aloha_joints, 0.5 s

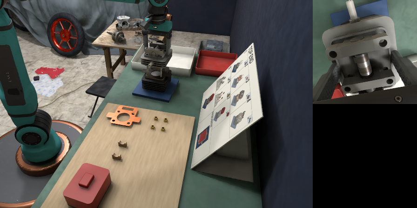R joints -6 -2 100 0 81 -59, 638 65 972, 0 0 -100, -91 42 0, 84. Camera 543 -861 1442, 8 77 -63, 100 -10 0
[-0.112, -0.027, 1.747, -0.001, 1.421, -1.024, 0.76]

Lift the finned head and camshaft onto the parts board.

[-0.038, -0.038, 1.603, -0.001, 1.573, -1.099, 0.67]
